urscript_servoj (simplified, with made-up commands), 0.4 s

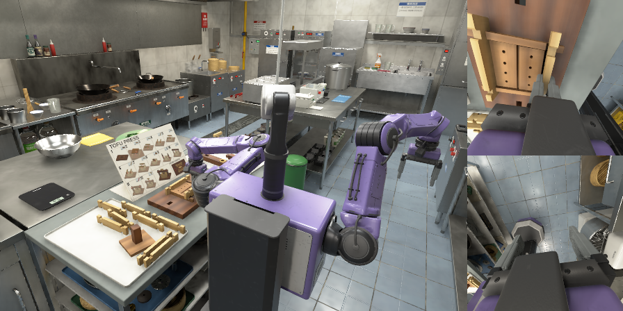R joints 153 -8 -29 77 49 -99 4, 528 -363 298, 0 0 -100, 0 -100 0, 94. L joints 108 -19 -78 120 105 -91 -70, 329 506 79, 0 0 -100, -1 -100 0, 11. Torso joints 680. Base. Camera -628 -271 805, 78 47 -42, 52 -85 2
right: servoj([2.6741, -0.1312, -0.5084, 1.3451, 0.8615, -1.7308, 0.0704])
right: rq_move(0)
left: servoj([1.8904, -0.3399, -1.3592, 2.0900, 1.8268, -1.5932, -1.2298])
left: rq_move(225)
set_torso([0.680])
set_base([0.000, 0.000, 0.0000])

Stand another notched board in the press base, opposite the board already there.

left: servoj([1.8755, -0.3272, -1.3368, 2.0887, 1.8459, -1.5693, -1.2501])
left: rq_move(255)
set_base([0.000, 0.000, 0.0002])
